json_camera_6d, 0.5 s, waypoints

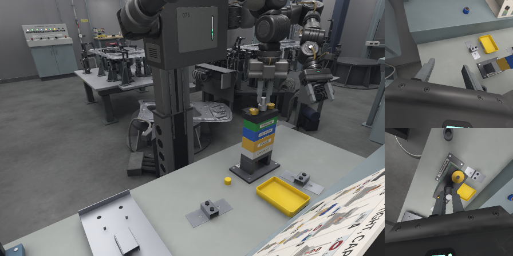R 228 -93 741, 2 89 45, 99 6 -15, 15. L 504 -115 898, 11 94 -32, -99 8 -11, 66. Base. Camera 528, -2 -89 -45
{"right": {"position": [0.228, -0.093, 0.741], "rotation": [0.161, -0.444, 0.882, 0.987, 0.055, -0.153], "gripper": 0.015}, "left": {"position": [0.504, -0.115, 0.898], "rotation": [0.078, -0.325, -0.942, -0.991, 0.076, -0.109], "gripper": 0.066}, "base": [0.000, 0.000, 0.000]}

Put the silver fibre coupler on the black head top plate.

{"right": {"position": [0.228, -0.088, 0.742], "rotation": [-0.116, -0.443, 0.889, 0.993, -0.071, 0.094], "gripper": 0.007}, "left": {"position": [0.504, -0.115, 0.898], "rotation": [0.077, -0.325, -0.943, -0.991, 0.076, -0.107], "gripper": 0.066}, "base": [0.000, 0.000, 0.000]}
